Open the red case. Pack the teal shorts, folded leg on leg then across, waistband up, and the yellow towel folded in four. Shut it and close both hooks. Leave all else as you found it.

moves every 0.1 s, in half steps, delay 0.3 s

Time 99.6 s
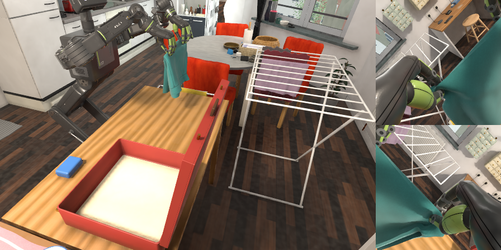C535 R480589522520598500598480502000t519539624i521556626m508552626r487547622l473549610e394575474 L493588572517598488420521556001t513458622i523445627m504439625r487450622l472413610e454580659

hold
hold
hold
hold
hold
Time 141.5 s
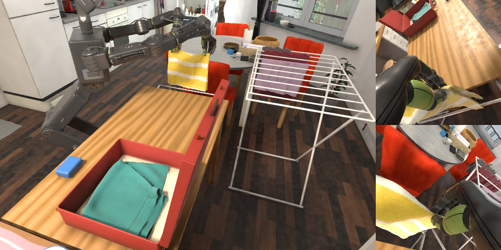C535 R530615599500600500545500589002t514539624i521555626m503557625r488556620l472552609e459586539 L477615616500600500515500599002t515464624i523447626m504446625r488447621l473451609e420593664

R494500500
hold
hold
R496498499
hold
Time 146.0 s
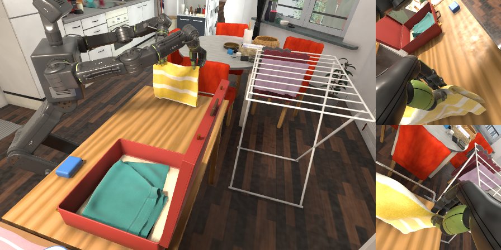C535 R513615545500600500545500589002t514539624i521555626m503557625r488556620l472552609e442586485 L459614563500600500515500599002t515464624i523447626m504446625r488448620l473451609e402593610

hold
hold
hold
hold
hold
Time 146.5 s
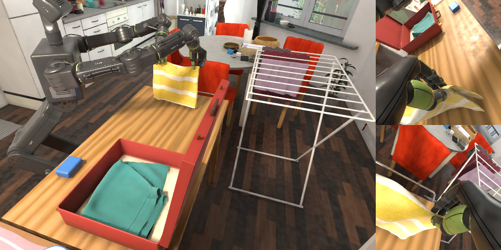C535 R513615545500600500545500589002t514539624i521555626m503557625r488556620l472552609e442586485 L459614563500600500515500599002t515464624i523447626m504446625r488448620l473451609e402593610

hold
hold
hold
hold
hold
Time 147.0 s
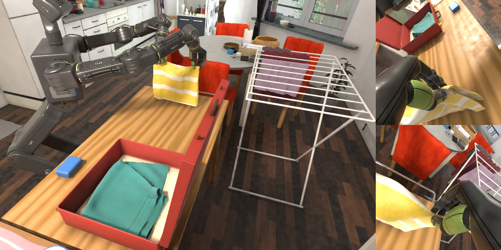C535 R513615545500600500545500589002t514539624i521555626m503557625r488556620l472552609e442586485 L459614563500600500515500599002t515464624i523447626m504446625r488448620l473451609e402593610

hold
hold
hold
hold
hold
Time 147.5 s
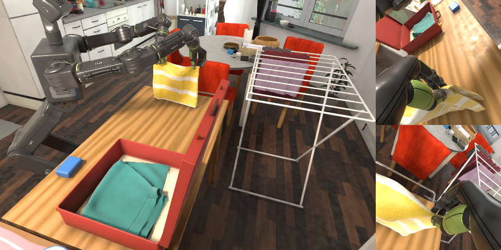C535 R513615545500600500545500589002t514539624i521555626m503557625r488556620l472552609e442586485 L459614563500600500515500599002t515464624i523447626m504446625r488448620l473451609e402593610

hold
hold
hold
hold
hold
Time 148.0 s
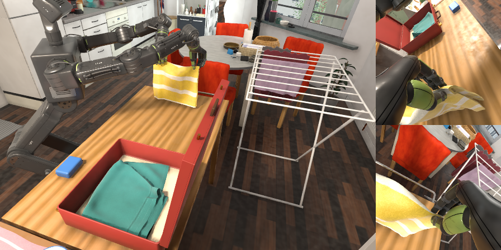C535 R513615545500600500545500589002t514539624i521555626m503557625r488556620l472552609e442586485 L459614563500600500515500599002t515464624i523447626m504446625r488448620l473451609e402593610

hold
hold
hold
hold
hold
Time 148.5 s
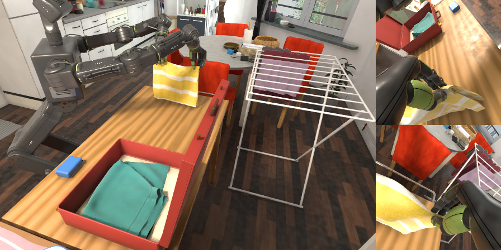C535 R513615545500600500545500589002t514539624i521555626m503557625r488556620l472552609e442586485 L459614563500600500515500599002t515464624i523447626m504446625r488448620l473451609e402593610

hold
R494510494 L494510496
R493522485 L492522488
R493532471 L487530473
R489532459 L482532459
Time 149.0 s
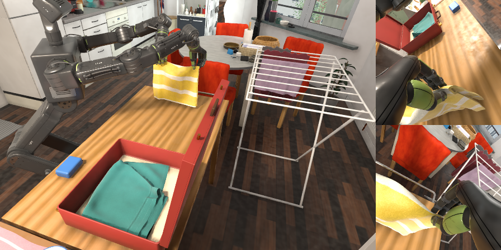C535 R513615545500600500545500589002t514539624i521555626m503557625r488556620l472552609e442586485 L459615563500600500515500599002t515464624i523447626m504446625r488448620l473451609e402593610

R483530449 L478532452
R482526445 L476526447
R481520443 L477520444
R481516443 L479516444
R481514443 L477516444
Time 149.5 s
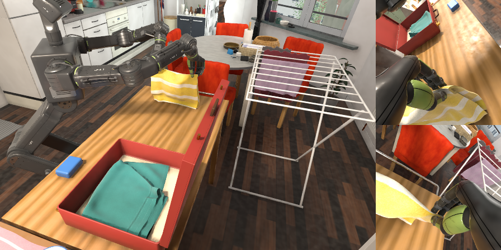C535 R510624535500600500545500589002t514539624i521555626m503557625r488556620l472552609e444593470 L456623553500600501515499599002t515464624i523447626m504446625r488448620l473451609e402599611

R479516444e485510442 L477516444e507506483
R479518444 L478518446
R480518446 L478518446
R481524447 L481524447
R481528449 L481530449
